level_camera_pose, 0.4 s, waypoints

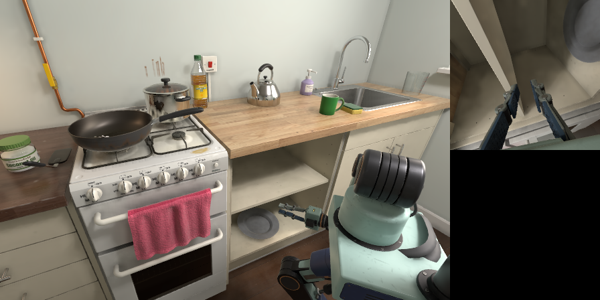R 303 822 880, -84 13 53, 11 99 -6, 28. Camera 1287, 0 47 88, 100 0 0
R576705470416513553511599494028

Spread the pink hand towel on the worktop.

R562699464405500530510594532028
